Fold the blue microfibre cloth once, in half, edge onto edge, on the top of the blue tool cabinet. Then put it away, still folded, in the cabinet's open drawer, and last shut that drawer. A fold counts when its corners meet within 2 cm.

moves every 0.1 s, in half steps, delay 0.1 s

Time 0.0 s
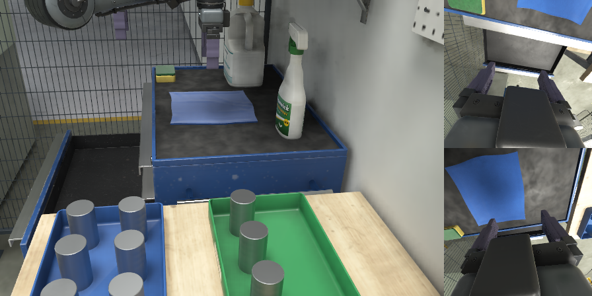C529 R490577498500600500516500401094e425532437 L427570536500600500515500401094e338530537

hold
R500506500 L500506500
R500520500e500518500 L500518500e500518500
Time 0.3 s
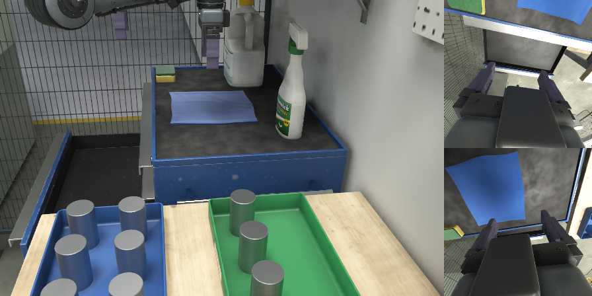C529 R490577498500600500516500401094e425532437 L427570536500600500515500401094e338530537

R500536500e500536500 L500534500e500536500
R500546500e500544500 L500546500e500544500
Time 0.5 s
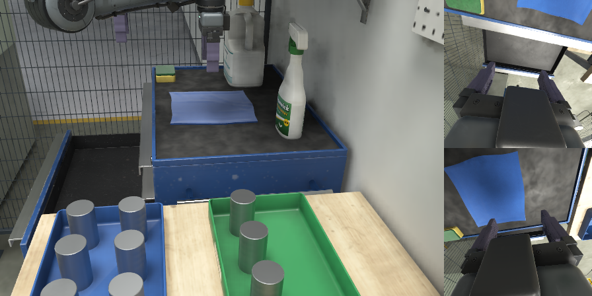C529 R490581498500600500516500401094e425533437 L427573536500600500515500401094e338532537

R500548500e498542500 L500550500e498542500
R500544500e498542500 L500546500e498540500
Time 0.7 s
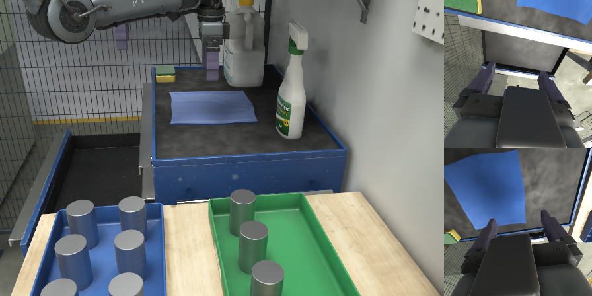C529 R490586498500600500516500401094e425538437 L427579536500600500515500401094e338537537

R500538500e500540500 L500536500e500540500
R500524500e504536499 L500524500e502538500
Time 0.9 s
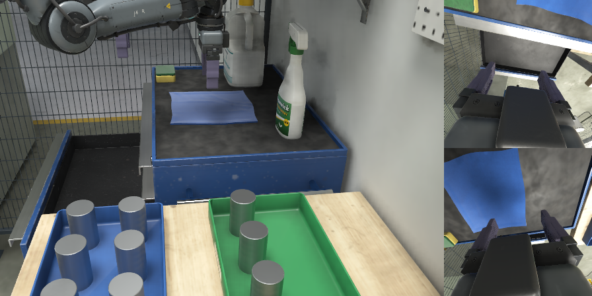C529 R490591498500600500516500401094e424543437 L427584536500600500515500401094e338541537

hold
hold
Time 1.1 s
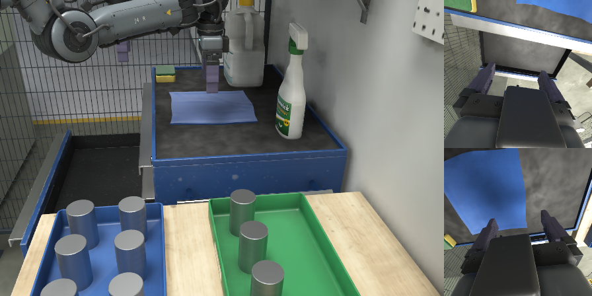C529 R490593498500600500516500401094e425547437 L427586536500600500515500401094e338545537

hold
hold
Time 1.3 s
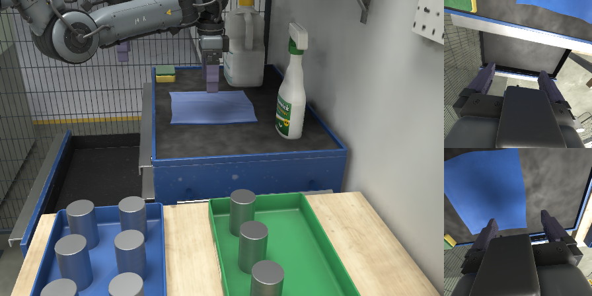C529 R490593498500600500516500401094e425547437 L427586536500600500515500401094e338546537

L500500500
R500500500500500500496 L504502501500500500496
R500502500500500498500 L515504503500500498500
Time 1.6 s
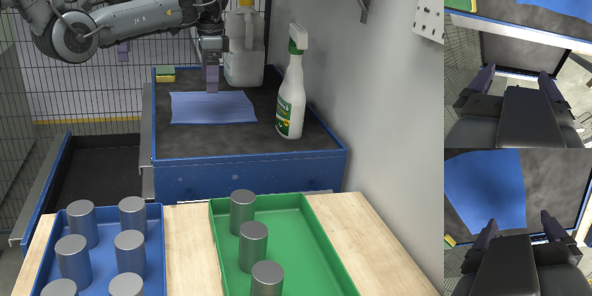C529 R490593498500600500516500401094e425547437 L427586536500600500515500401094e338546537

R502506500501500494484 L531510503501500494484
R504508499502502491500 L550516505502502491500
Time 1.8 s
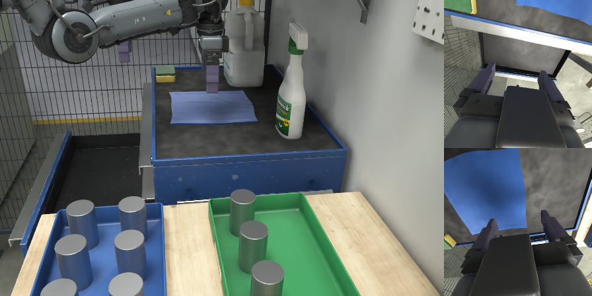C529 R490593498501600500516500401094e425547437 L429586536501600500515500401090e339546536

R504510499503502487473 L568522509503502487483
R508512498502502483500 L587528511502502483500
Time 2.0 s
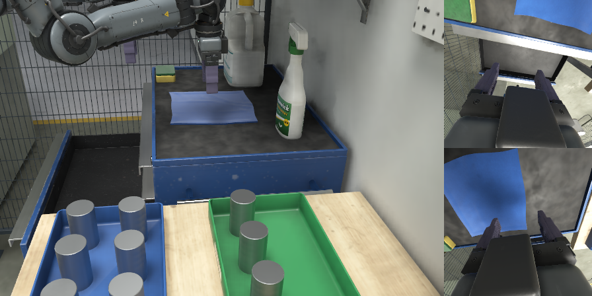C529 R490594498504600501515500401078e424548436 L434588537504600501515500401078e343548537

R505516495502502483482 L593530511502502483482
R507514496502502483500 L597528510502502483500
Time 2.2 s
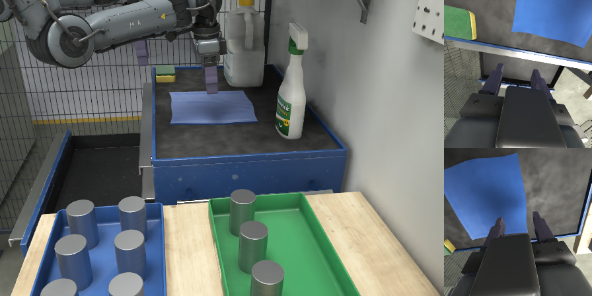C529 R491595498510599501514500401061e423549433 L443591538510600501514500401061e348550537

R510516498503502485488 L595530513502502483488
R515516501503500487500 L593528513503502485500
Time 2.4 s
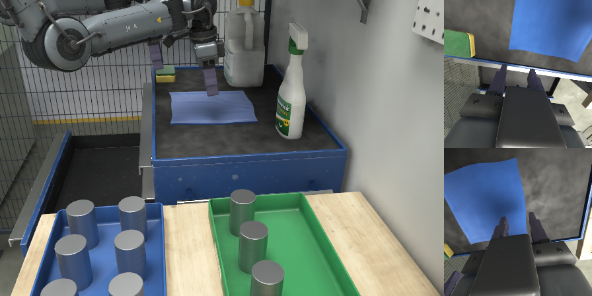C529 R492597498517599502513500401046e423550430 L454594539516599502514500401046e355553537

R521516503502500489497 L591526512501500487497
R534518504500500492500 L589524512502500489500
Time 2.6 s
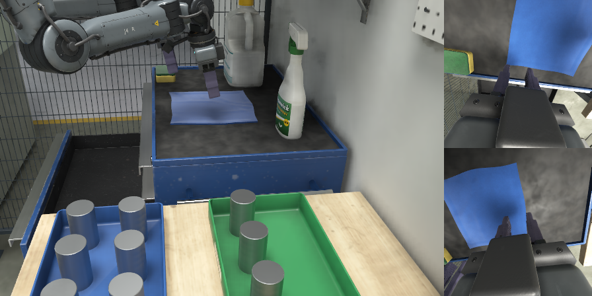C529 R493599497522598503513500401035e422550429 L464598540521598503513500401035e362554538

R545520506501500494500 L585524513
R547522509 L582522516501500496500
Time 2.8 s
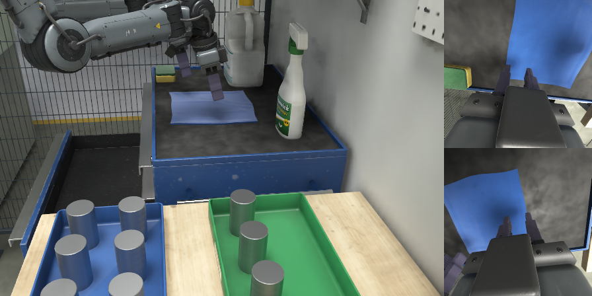C529 R497601498525597503513500401032e424550429 L474600542525597503513500401032e370555538

R549522509501500498500 L583522513
R551520509501500498500 L581522514500500498500
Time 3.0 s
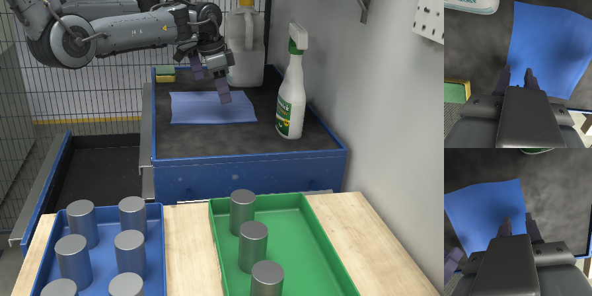C529 R502603499526597503513500401032e426548433 L483603543526596504513500401032e379555538

R551520507499500496500 L581520514499500496500
R549520509 L581520514
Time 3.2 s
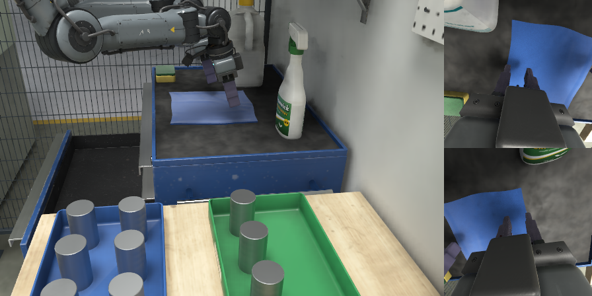C529 R508606500527596504513500401032e428546436 L492606545527596503513500401032e387555538

R547522508501500498500 L577520513501500498500
R543518506 L568518511501500498500
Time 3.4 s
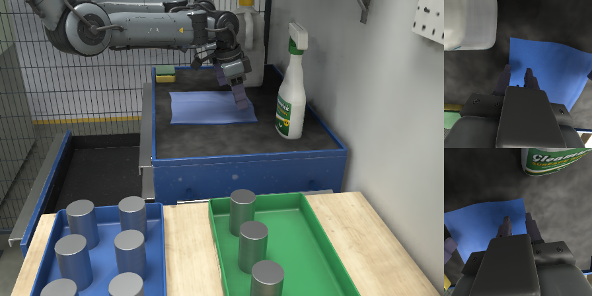C529 R513608501528596503513499401032e432544439 L501608546528596503513500401032e396553538

R534514506501500498500 L555516508
R524510505 L536510506500500498500
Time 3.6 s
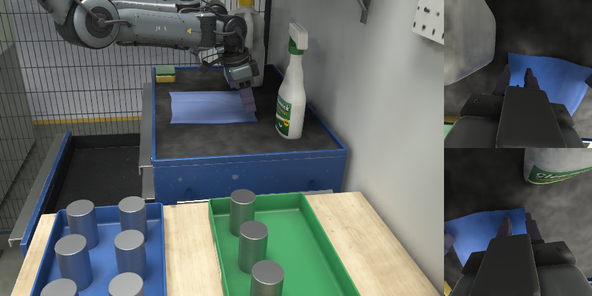C529 R518610501528596504513500401032e435541442 L509610548528596504513500401032e404551539

R513506503 L521504503
hold
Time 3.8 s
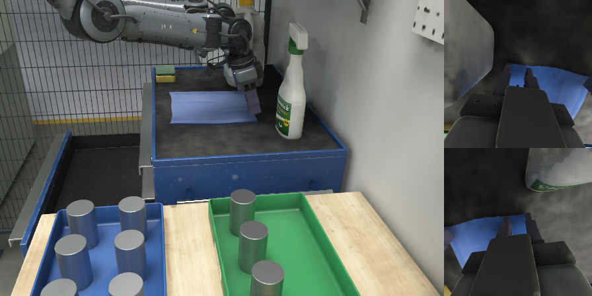C529 R521611502529596504513500401032e437539444 L514611548529596504513500401032e408550540

L502502501
hold
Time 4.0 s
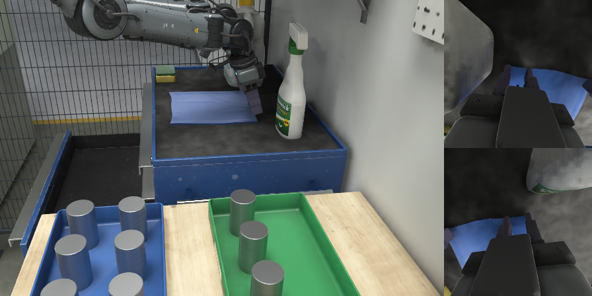C529 R522612502529596504513500401032e438538445 L515611548529596504513500401032e409549540

L500500500
R502502500 L500500500
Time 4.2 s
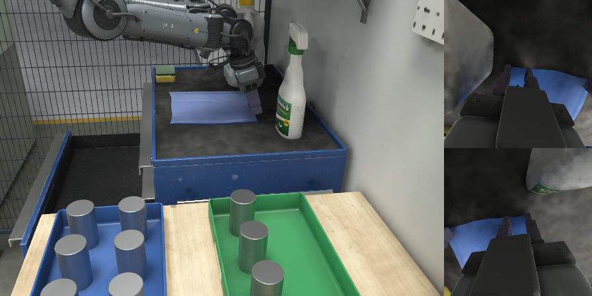C529 R522612502529596504513500401032e438538445 L515612549529596504513500401032e409549540

R504506499 L502504501
R504506499 L505508503
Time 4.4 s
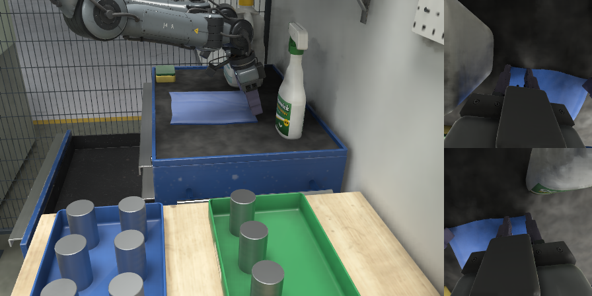C529 R522612502529596504513500401032e438538445 L515612548529596504513500401032e409549540

R504506501 L507508504
R504508501 L507508503
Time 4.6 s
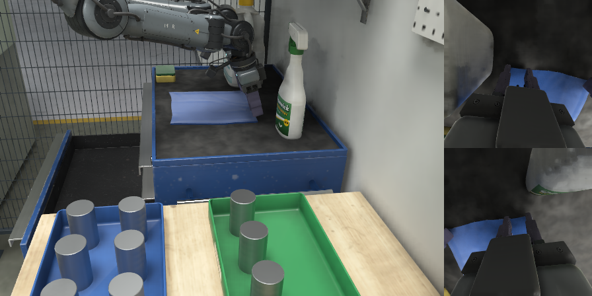C529 R522613502529596504513500401032e438538445 L516613549529596504513500401032e410549540

R506510501 L507508503
R504510499 L504508501
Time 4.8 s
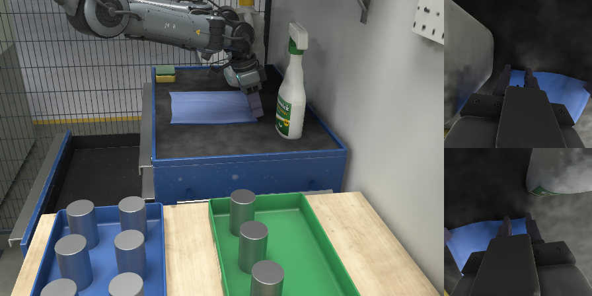C529 R523614502529596504513500401032e439537446 L516614549529596504513500401032e411548540

R500510500 L502510501
R500510500 L500512500
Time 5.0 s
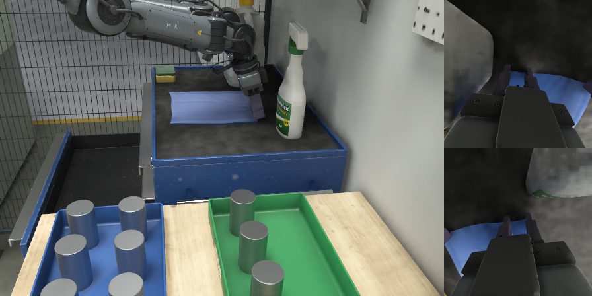C529 R524615502529596504513500401032e440536446 L517614549529596504513500401032e412548540

R500510500 L500510500
R500510500 L500510500
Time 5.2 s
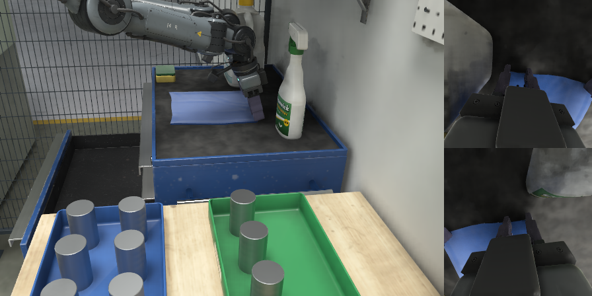C529 R523616502529596504513500401032e440536446 L517616549529596504513500401032e412548540

R500512500 L500510500
R500500500 L500500500
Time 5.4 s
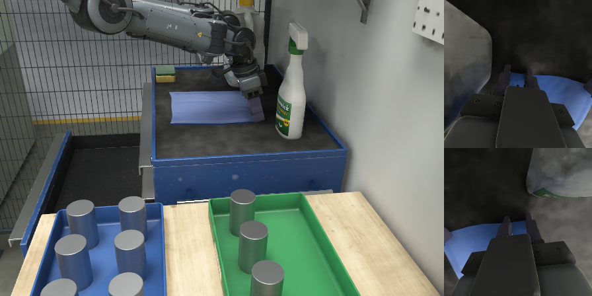C529 R524617502529596504513500401032e440536447 L517617549529596504513500401032e412548540

hold
hold
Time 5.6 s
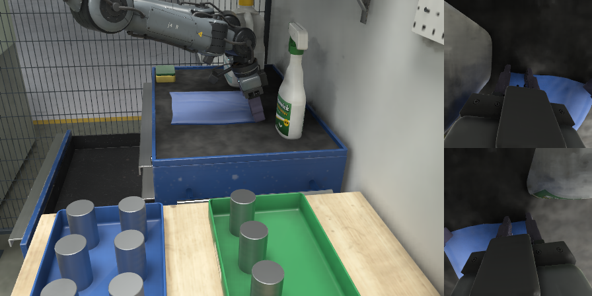C529 R524616502529596504513500401032e440536447 L517616550529596504513500401032e412548540

hold
hold
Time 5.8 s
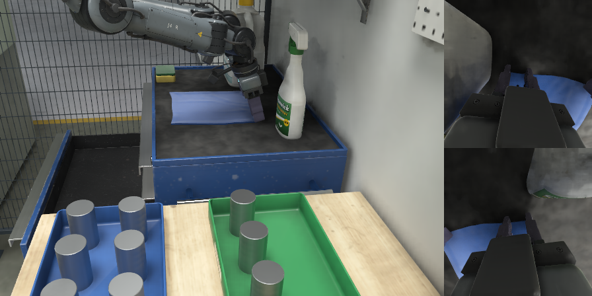C529 R524617502529596504513500401032e440536447 L517616549529596504513500401032e412548540

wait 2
R500504498 L498504500
R500506498498500500490 L498506500502500500490
R500508500 L498508499
R498508500500502498490 L498508499500500500490
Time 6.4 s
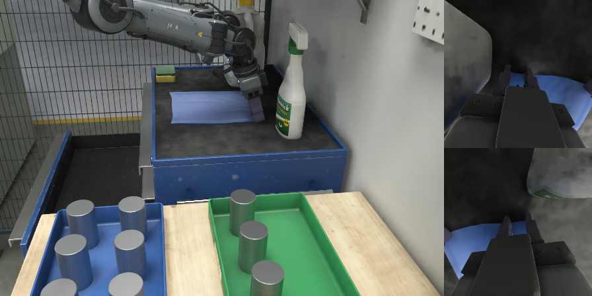C529 R524617502529596504513500401032e440535447 L517617549529595504513500401032e412548540

R496508501 L497508497
R495508503500500500500 L497508495500500500490
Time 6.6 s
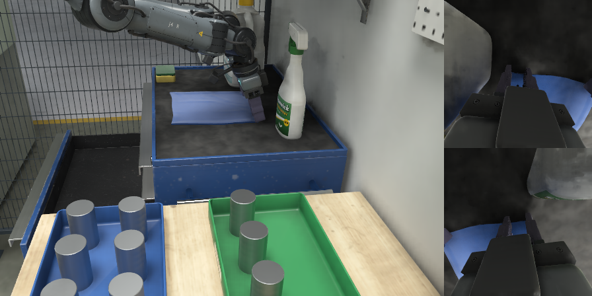C529 R524617503530595504512500401032e440535447 L518617549530595504513500401022e412548540

R497508503499500502490 L499508494500500500490
R497508503498500500490 L497508495500500502494
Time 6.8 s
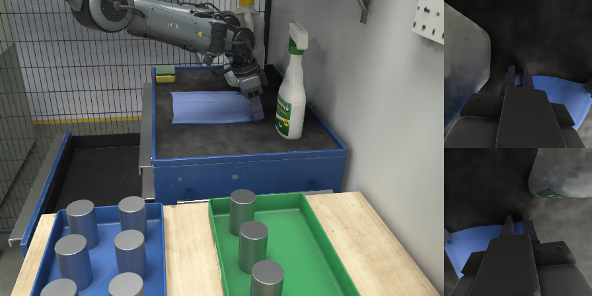C529 R524617503530595504512500401022e440535448 L518617549530595504513500401013e412548540

R494508501498500500493 L496508493500500502494
R494508501500500500494 L497510495
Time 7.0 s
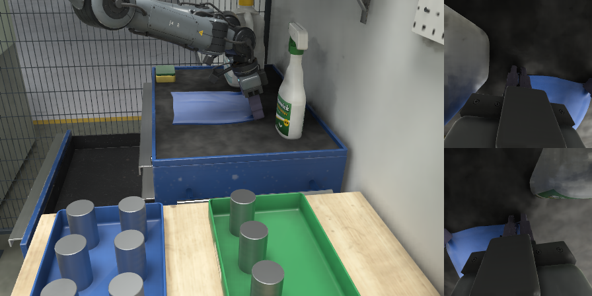C529 R524617504530595504512500401013e441534449 L518617548530595504513500401007e412548540

R494506499 L497508495
R494508499
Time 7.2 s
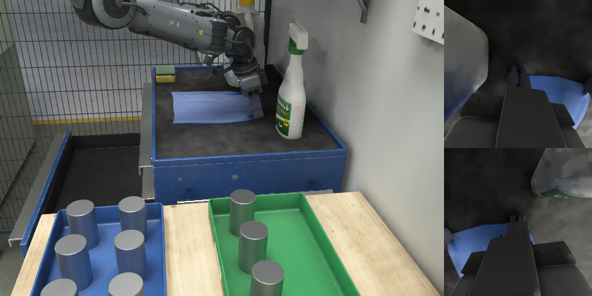C529 R524617505530595504512500401005e441534449 L518617548529595504513500401007e413548540

R496508499
L495508497
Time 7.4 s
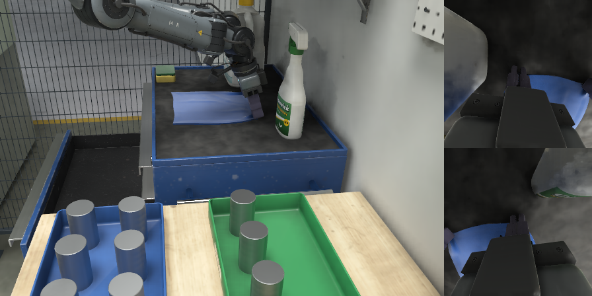C529 R524617505530595504512500401005e441534449 L518617547529595504513500401006e413548539

R496506499
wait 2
R489496498 L489498496500500498500
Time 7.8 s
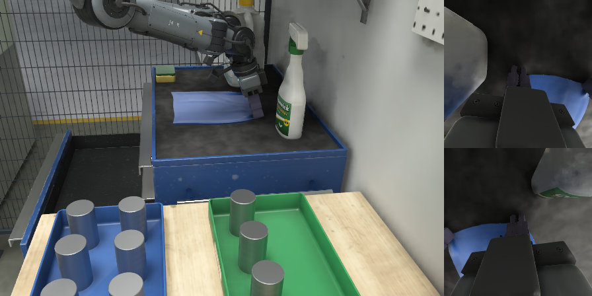C529 R524617505530595504512500401005e441534449 L518617547529595504513500401006e413548539

R481484496500498498500 L479486497
R468466493499498496500 L467468498501500496500
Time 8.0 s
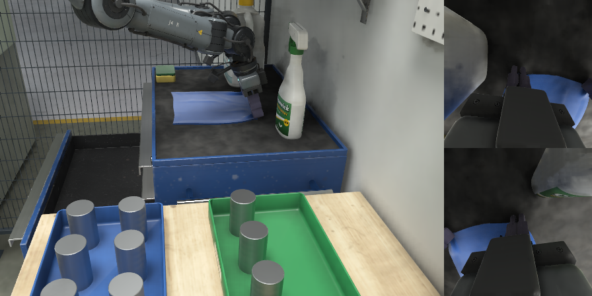C529 R523616505530595504512500401005e440535448 L517616547530595504513500401005e411548539

R461448491501500494500 L463448498503502493500
R453444491502500491500 L452444497502502491500
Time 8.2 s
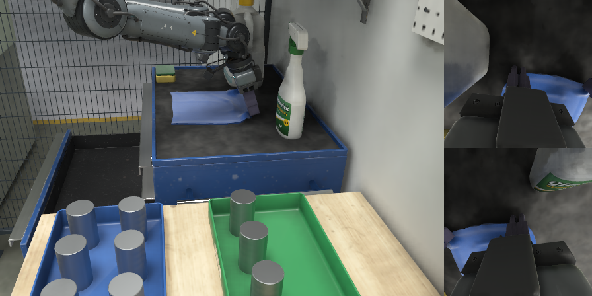C529 R520613504531595504513500401005e436539445 L514613547532595504513500401005e407550539

R446448490502500489500 L443448495501500487500
R438454490501500485500 L437456494501500485500
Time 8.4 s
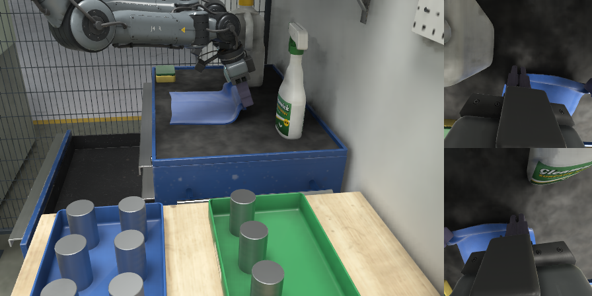C529 R515606503535594505513500401005e431544439 L509606546535594504512500401005e399553539

R432462491500500484500 L433462495502500483500
R430474490502500481500 L431474494504500481500
